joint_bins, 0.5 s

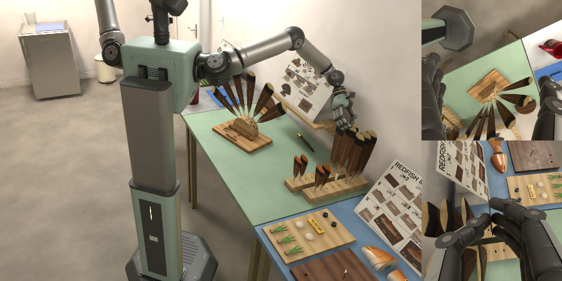R joints -55 131 -16 66 -71 27 -44, 254 -809 358, -63 -39 -67, -58 81 7, 0, tips 0 -9 145, 23 6 147, 0 7 146, -23 7 147. L joints 151 30 -128 106 -76 48 -17, 478 199 564, 0 0 -100, 99 16 0, 126, tips 0 76 145, 23 -74 147, 0 -74 147, -23 -74 147. Torso joints 945. Base. Camera -1193 -636 1120, 80 26 -54, 32 -95 1

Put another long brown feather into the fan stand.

151 150 139 182 117 129 166 0 128 128 128 128 128 128 128 128 128 128 128 128 128 128 128 128 128 128 129 255 128 128 128 128 128 128 128 128 128 128 128 128 128 128 128 128
